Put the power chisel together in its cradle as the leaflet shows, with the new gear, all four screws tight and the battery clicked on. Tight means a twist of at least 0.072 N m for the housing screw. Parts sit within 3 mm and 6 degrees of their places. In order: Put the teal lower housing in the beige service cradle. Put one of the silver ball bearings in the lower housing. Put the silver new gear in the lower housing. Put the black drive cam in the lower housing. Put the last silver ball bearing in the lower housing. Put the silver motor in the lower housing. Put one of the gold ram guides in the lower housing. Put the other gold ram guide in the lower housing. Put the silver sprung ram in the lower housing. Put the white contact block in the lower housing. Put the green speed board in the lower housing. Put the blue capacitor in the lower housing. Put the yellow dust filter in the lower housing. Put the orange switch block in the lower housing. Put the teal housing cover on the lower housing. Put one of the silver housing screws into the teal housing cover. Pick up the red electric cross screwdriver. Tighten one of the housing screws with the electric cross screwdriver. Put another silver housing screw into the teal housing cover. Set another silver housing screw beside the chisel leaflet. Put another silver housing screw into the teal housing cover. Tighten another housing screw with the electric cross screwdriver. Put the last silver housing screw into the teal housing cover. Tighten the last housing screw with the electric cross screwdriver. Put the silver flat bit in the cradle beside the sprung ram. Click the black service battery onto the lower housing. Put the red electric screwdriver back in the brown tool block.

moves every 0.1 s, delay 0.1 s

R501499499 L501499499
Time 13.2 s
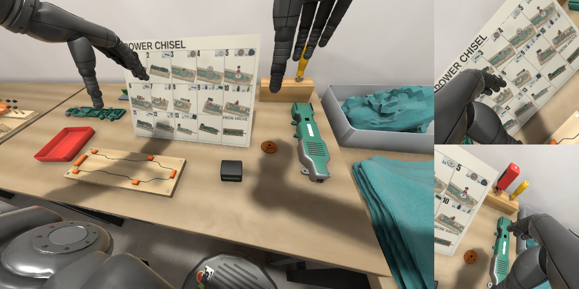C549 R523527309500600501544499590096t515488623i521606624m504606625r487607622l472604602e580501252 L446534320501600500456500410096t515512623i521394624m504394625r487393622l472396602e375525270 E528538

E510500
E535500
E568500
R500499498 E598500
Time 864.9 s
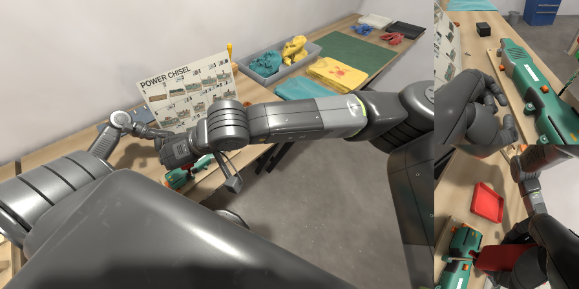C558 R475597296487591540407503464033t513520624i521568625m505570626r489571622l473563609e580546289 L456632320539574445419500442005t517468607i518439608m506457574r490459566l479461559e394607261 E526557

R501499500
hold
hold
hold
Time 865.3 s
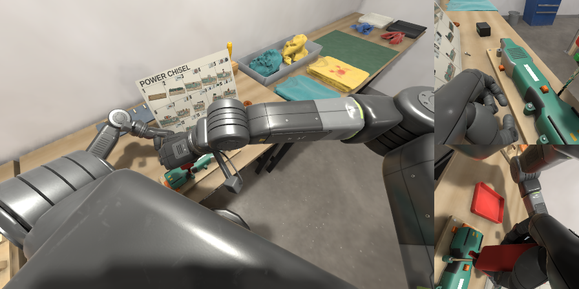C558 R475596296487591540407503464033t512520624i520568626m506570626r489571622l473563609e580547289 L456631320539574445419500442005t517468607i518439608m506457574r490459566l479461559e394607261 E526557

hold
R502500500
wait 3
R501500499
R502501499t503540485i499479493l501499500
R502502500
R502502500
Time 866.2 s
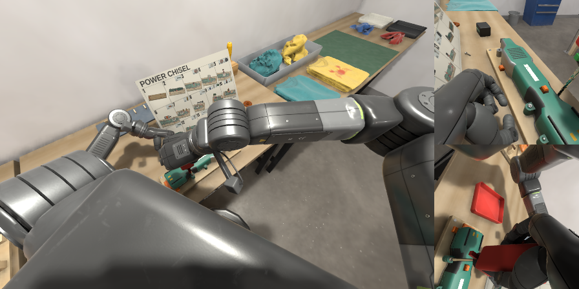C558 R475597296487591540407503464033t511520624i520568626m506570626r489572622l473563609e581548289 L456631320539574445419500442005t517468607i518439608m506457574r490459566l479461559e394607262 E526557

hold
hold
hold
hold
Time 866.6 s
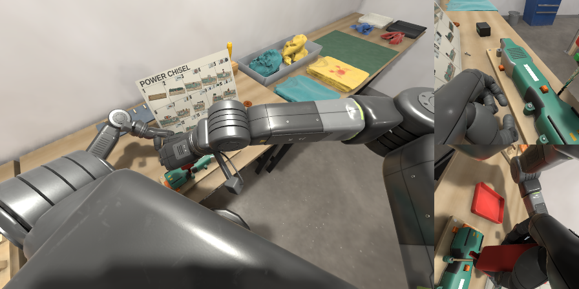C558 R475597296487591540407503464033t511520624i519568626m506570626r489572622l473563609e581548289 L456631320539574445419500442005t517468607i518439608m506457574r490459566l479461559e394607262 E526557

R502502501
R502503501t505540485i500480493
hold
R501503500
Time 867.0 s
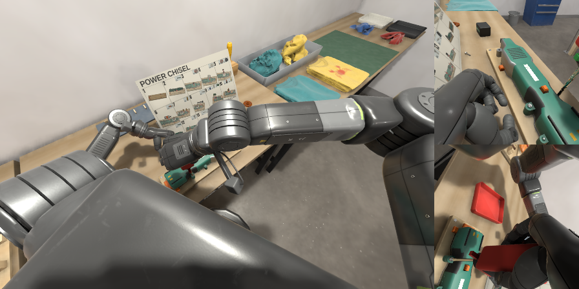C558 R475597296487591540407503464033t511520624i519568625m506570626r489572622l473563609e581548289 L456631320539574445419500442005t517468607i518439608m506457574r490459566l479461559e394607262 E526557

hold
hold
hold
hold
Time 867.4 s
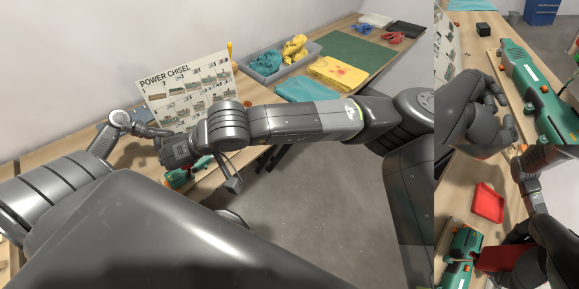C558 R475597296487591540407503464033t511520624i519568625m506570626r489572622l473563609e580548289 L456631320539574445419500442005t517468607i518439608m506457574r490459566l479461559e394607262 E526557

R501503501
R501504501
hold
Rt506540486
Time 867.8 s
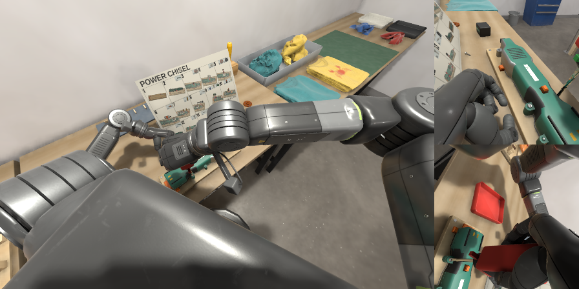C558 R475597296487591540407503464033t511520624i519568625m506570625r489572622l473563609e580548289 L456631320539574445419500442005t517468607i518439608m506457574r490459566l479461559e394607262 E526557

hold
hold
hold
hold
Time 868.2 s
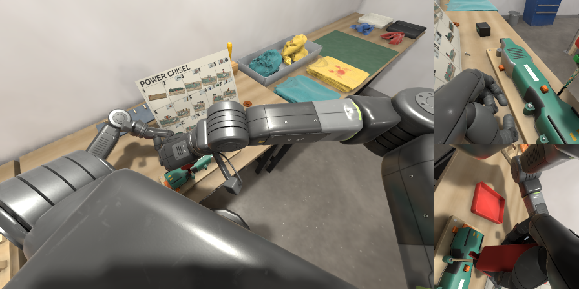C558 R475597296487591540407503464033t511520624i519568625m506570625r489572622l473563609e580548289 L455631320539574445419500442005t517468607i518439608m506457574r490459566l479461559e394607262 E526557

Rt507540486l502500500
hold
hold
hold
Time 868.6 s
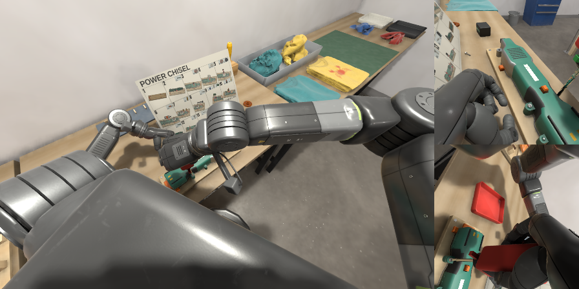C558 R475597296487591540407503464033t511520624i519568625m506570626r489572622l473563609e580548289 L455631320539574445419500442005t517468607i518439608m506457574r490459566l479461559e394607262 E526557

hold
hold
hold
hold
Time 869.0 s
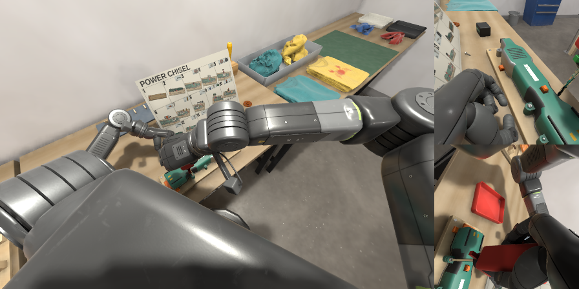C558 R475597296487591540407503464033t512520624i519568625m506570626r489572622l473563609e580548289 L455631320539574445419500442005t517468607i518439608m506457574r490459566l479461559e394607262 E526557

R502502501
hold
R502502501
hold
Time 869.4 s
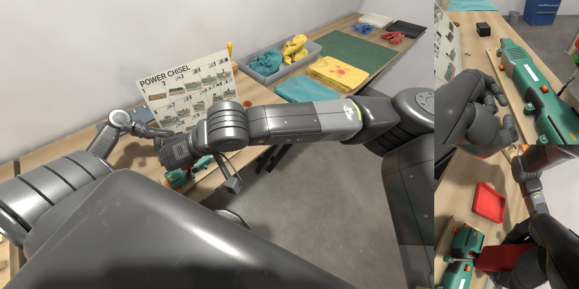C558 R475597296487591540407503464033t512520624i519568625m506570626r489571622l473563609e580548289 L456631320539574445419500442005t517468607i518439608m506457574r490459566l479461559e394607262 E526557

hold
hold
hold
hold
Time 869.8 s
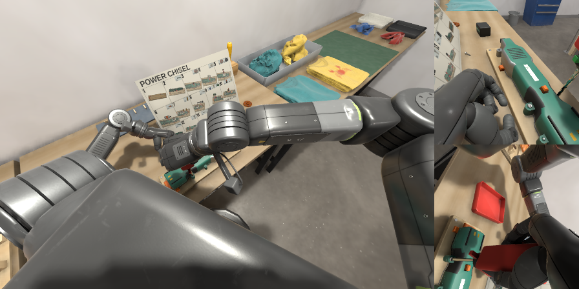C558 R475597296487591540407503464033t512520624i519568625m506570626r489571622l473563609e580548289 L456631320539574445419500442005t517468607i518439608m506457574r490459566l479461559e394607262 E526557

hold
hold
R501503500
R501504500
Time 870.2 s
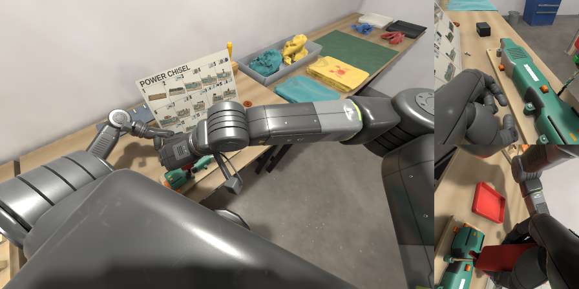C558 R475598296487591540407503464033t512520624i519568625m506570626r489571622l473563609e580548289 L456631320539574445419500442005t517468607i518439608m506457574r490459566l479461559e394607262 E526557

hold
hold
hold
hold
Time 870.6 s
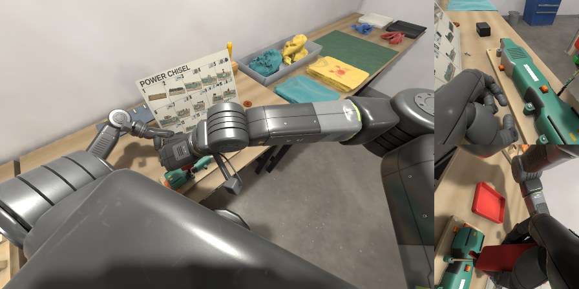C558 R475598296487591540407503464033t512520624i519568625m506570625r489571622l473563609e580548289 L455631320539574445419500442005t517468607i518439608m506457574r490459566l479461559e394607262 E526557

hold
hold
hold
hold
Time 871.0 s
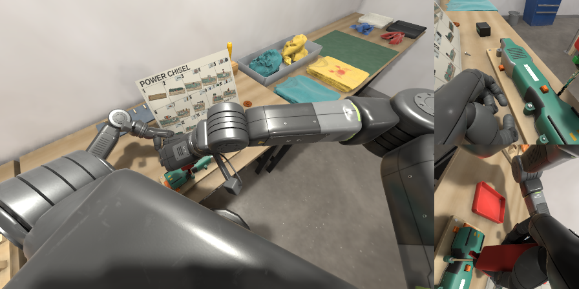C558 R475598296487591540407503464033t512520624i519568625m506570625r489571622l473563609e580548289 L455631320539574445419500442005t517468607i518439608m506457574r490459566l479461559e394607262 E526557

hold
hold
hold
Rt508541485r500495499
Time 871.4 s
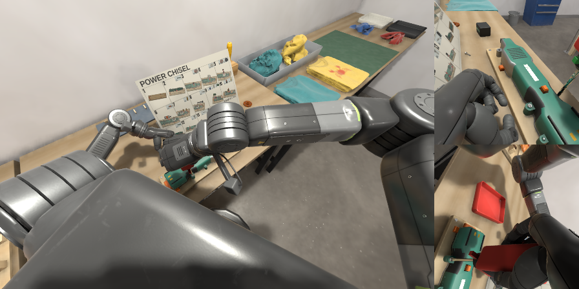C558 R475598296487591540407503464033t511520624i519567625m506570625r489572622l473563609e580549289 L455631320539574445419500442005t517468607i518439608m506457574r490459566l479461559e394607262 E526557

hold
hold
hold
hold
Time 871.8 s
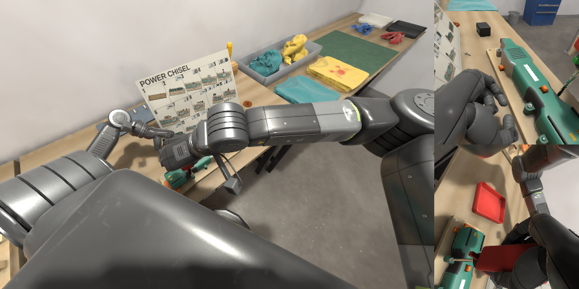C558 R475598296487591540407503463034t510520624i519567625m506570625r489572622l473563609e580549289 L455631320539574445419500442005t517468607i518439608m506457574r490459566l479461559e394607262 E526557

R502503502
hold
R501502501
hold
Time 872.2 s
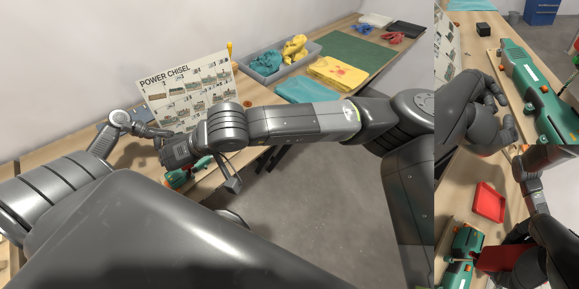C558 R475598296487591540407503464034t510520624i519568625m506570625r489572622l473563609e580549289 L455631320539574445419500442005t517468607i518439608m506457574r490459566l479461559e394607262 E526557

Rt511541485i500481494m499487496
hold
hold
hold
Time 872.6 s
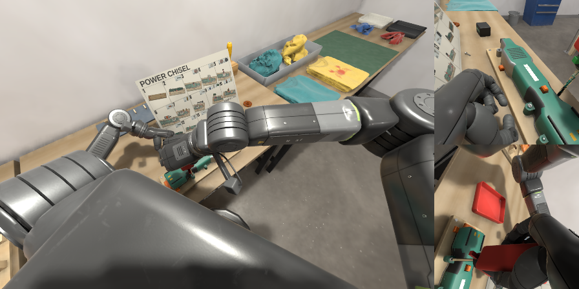C558 R475598296487591540407503464034t512520624i519568625m505570625r489572622l473563609e580548289 L455631320539574445419500442005t517468607i518439608m506457574r490459566l479461559e394607262 E526557

hold
hold
hold
hold
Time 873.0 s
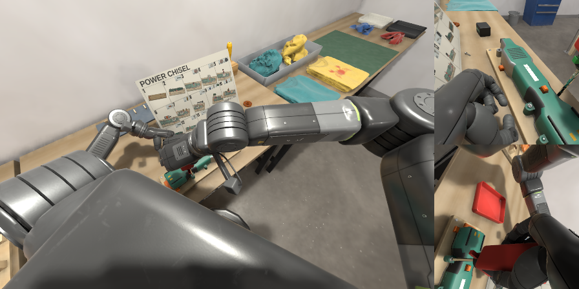C558 R475598296487591540407503464034t513520624i519569625m505570626r489572622l473563609e580548289 L455631320539574445419500442005t517468607i518439608m506457574r490459566l479461559e394607262 E526557

R501502500
hold
hold
Rt506541485i500478493m500486495r501495499
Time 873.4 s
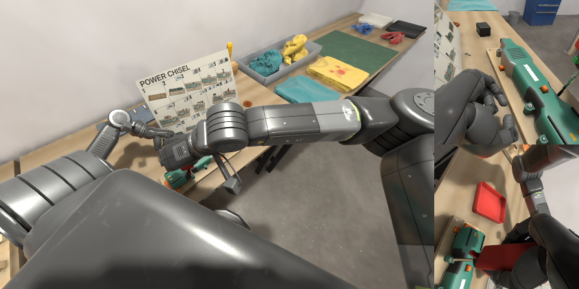C558 R475598296488591540407503464034t513520624i519569625m505570626r489572622l473563609e580548289 L455631320539574445419500442005t517468607i518439608m506457574r490459566l479461559e394607262 E526557

hold
hold
hold
hold
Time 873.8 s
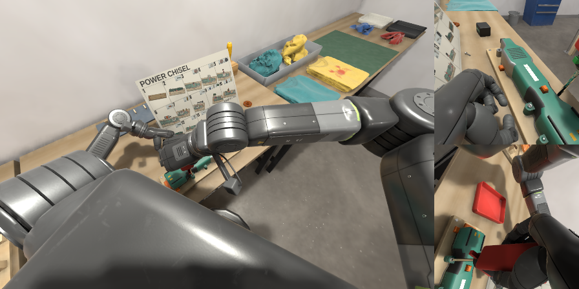C558 R475598296488591540407503464034t512520624i519569625m505570626r489572622l473563609e580548289 L455631320539574445419500442005t517468607i518439608m506457574r490459566l479461559e394607262 E526557

R502503501
hold
hold
hold
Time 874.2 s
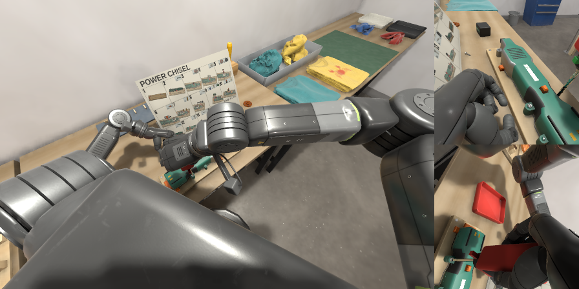C558 R475598296487591540407503464034t512520624i519569625m505570626r489572622l473563609e580549289 L455631320539574445419500442005t517468607i518439608m506457574r490459566l479461559e394607262 E526557

hold
hold
hold
hold
